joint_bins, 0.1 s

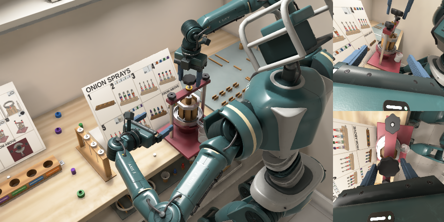R joints 144 -7 -119 87 -31 70 138, 365 90 270, 3 0 -100, -94 -33 -3, 62. L joints 128 112 -133 119 -28 65 -83, 327 283 203, 25 -95 -21, -97 -25 0, 109. Torso joints 395. Base. Camera -399 807 1057, 58 -46 -67, -64 -77 -3

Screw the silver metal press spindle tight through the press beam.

124 130 132 128 123 130 111 146 128 128 128 128 128 128 128 252 128 128 128 128
